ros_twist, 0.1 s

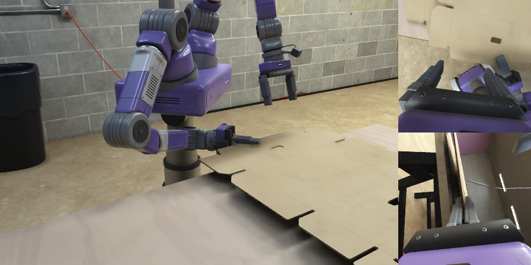R 302 -151 837, 100 -8 4, -4 4 100, 8. L 356 -22 948, 23 -21 -95, -67 -74 0, 94. Camera 455 -1180 1267, -29 89 -35, 95 30 -2

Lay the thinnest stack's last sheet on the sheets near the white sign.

right_twist: {linear: {x: 0.080, y: 0.121, z: -0.001}, angular: {x: 0.00, y: 0.00, z: 0.00}}
right_gripper: {position: 0.000}
left_twist: {linear: {x: 0.000, y: 0.000, z: 0.000}, angular: {x: 0.00, y: 0.00, z: 0.00}}
left_gripper: {position: 0.094}
